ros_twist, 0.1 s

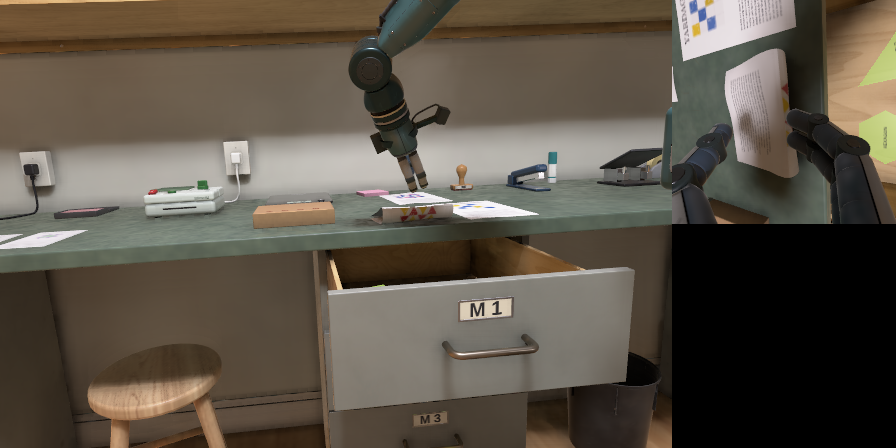R 513 326 266, 38 -39 -84, -91 1 -41, 41, tips 0 -47 122, 10 9 123, -10 8 123. Camera -228 532 336, 98 -8 -18, -9 -99 -5

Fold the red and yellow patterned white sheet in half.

twist: {linear: {x: 0.003, y: -0.002, z: 0.027}, angular: {x: 1.04, y: -0.35, z: -1.39}}
gripper: {position: 0.040}
thumb: {thumb_x: 0.000, thumb_y: 0.000, thumb_z: 0.000}
index: {index_x: 0.000, index_y: 0.000, index_z: 0.000}
middle: {middle_x: 0.000, middle_y: 0.000, middle_z: 0.000}
